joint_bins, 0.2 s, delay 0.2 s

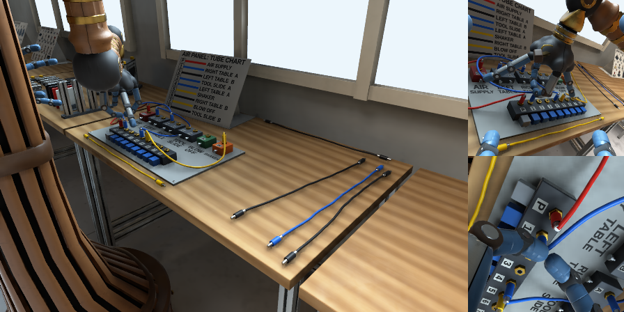R joints -81 -2 21 101 1 -99 74, 307 136 91, 0 0 -100, 97 -24 0, 2, tips 0 -10 163, 142 0 161, 0 11 163, -146 0 157. L joints 13 -56 33 98 126 -90 34, 122 298 244, 84 -55 2, -19 -26 95, 195, tips 0 110 179, 110 0 179, 0 -109 179, -109 0 179. Torso joints 622. Camera -220 -1006 505, 63 64 -44, 72 -70 0

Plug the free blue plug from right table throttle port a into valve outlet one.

128 126 128 130 129 128 128 0 128 130 126 125 127 131 128 126 125 131 128 130 128 128 128 128 128 128 128 255 128 128 128 128 128 128 128 128 128 128 128 128 128
